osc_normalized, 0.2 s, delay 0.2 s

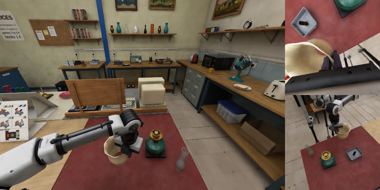R 554 26 1017, 6 10 -99, -41 -91 -12, 9. Base. Camera 261 -10 1498, 87 -10 -49, -11 -99 0

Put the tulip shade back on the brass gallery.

[0.077, -0.151, 0.127, 0.000, -0.010, 0.012, 0.89, 0.000, 0.000, 0.000]
